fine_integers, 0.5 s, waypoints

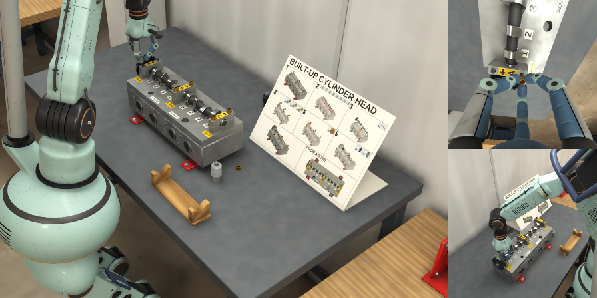R 363 275 1023, 0 1 -100, -94 33 0, 8, tips 0 -12 146, 11 6 146, -11 6 146. Base. Camera -476 -1208 1988, 49 61 -62, 79 -62 1
36287,27476,102337,-18189,25569,59,845,0,-1191,14638,1097,621,14631,-1061,595,14624,0,0,0

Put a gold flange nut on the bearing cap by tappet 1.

36383,27548,101095,-18178,25571,59,0,0,-534,14348,271,194,14177,-260,111,14187,-4,3,0
